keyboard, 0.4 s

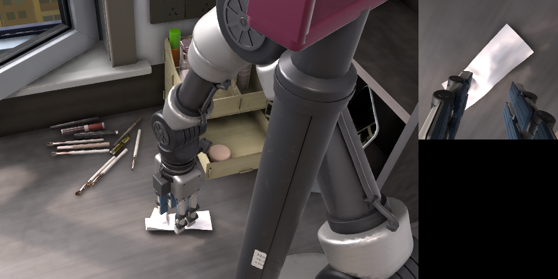R -18 774 543, 0 100 0, 63 0 -78, 47. Camera 845, 5 71 70, 100 -7 0

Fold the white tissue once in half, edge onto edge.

> a4 r3 q16
